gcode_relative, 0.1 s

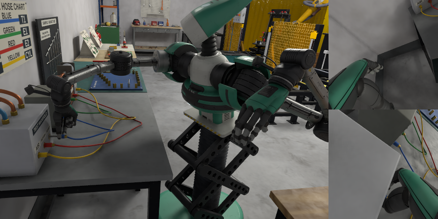R 655 -149 54, 18 25 -95, -40 -86 -30, 10, tips 16 33 125, 24 58 125, 8 59 125, -10 43 56, -22 42 51. L 261 402 232, 0 0 -100, -100 0 0, 96, tips 15 12 123, 21 -106 124, 4 -106 125, -13 -107 122, -28 -104 102. Base. Camera 775 761 520, -51 -78 -38, -85 53 5

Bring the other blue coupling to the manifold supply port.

T1 G91 G1 X1.3 Y-0.2 Z-0.1 A0.0 B0.0 C0.0 S0.0
